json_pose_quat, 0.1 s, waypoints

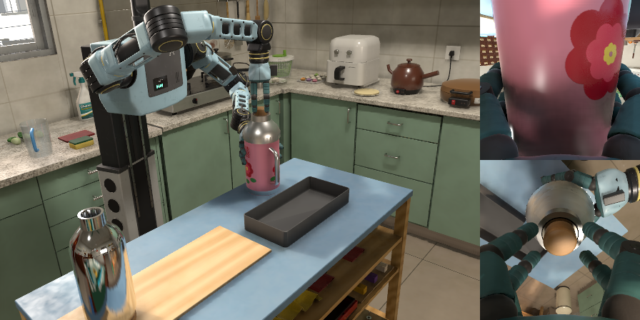R 445 30 285, 0 0 -100, -41 91 0, 46, tips 19 -30 131, 19 32 131, -19 32 131, -19 -32 131. L 443 31 123, 67 -69 -26, 72 70 0, 106, tips 19 61 131, 19 -61 132, -19 -64 131, -19 63 131. Base. Camera 968 -1138 627, -43 82 -38, 90 44 -5
{"right": {"position": [0.445, 0.030, 0.285], "rotation": [0.001, -0.207, 0.978, -0.001], "gripper": 0.046, "thumb": [0.019, -0.030, 0.131], "index": [0.019, 0.032, 0.131], "middle": [-0.019, 0.032, 0.131], "ring": [-0.019, -0.032, 0.131]}, "left": {"position": [0.443, 0.031, 0.123], "rotation": [0.561, 0.308, 0.731, -0.237], "gripper": 0.106, "thumb": [0.019, 0.061, 0.131], "index": [0.019, -0.061, 0.132], "middle": [-0.019, -0.064, 0.131], "ring": [-0.019, 0.063, 0.131]}, "base": [0.000, 0.000, 0.000]}

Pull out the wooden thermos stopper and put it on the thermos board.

{"right": {"position": [0.445, 0.030, 0.277], "rotation": [0.002, -0.214, 0.977, -0.001], "gripper": 0.018, "thumb": [0.019, -0.015, 0.131], "index": [0.019, 0.016, 0.131], "middle": [-0.019, 0.016, 0.131], "ring": [-0.019, -0.016, 0.131]}, "left": {"position": [0.442, 0.031, 0.123], "rotation": [0.561, 0.305, 0.732, -0.238], "gripper": 0.091, "thumb": [0.019, 0.033, 0.134], "index": [0.019, -0.020, 0.134], "middle": [-0.019, -0.020, 0.134], "ring": [-0.019, 0.018, 0.133]}}
